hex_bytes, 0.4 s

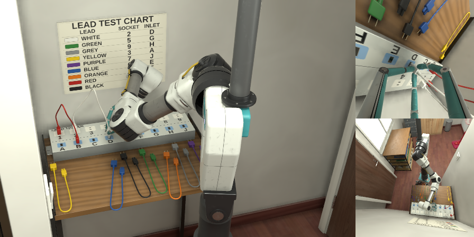R -243 1212 1707, -59 79 -18, -75 -61 -24, 11, tips 0 -7 197, 14 6 199, -13 6 199. Base. Camera 2116, 2 56 83, 100 -3 0

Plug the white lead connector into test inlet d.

7F27E182D800800800F3C8007F27FA800800800800800800800800800
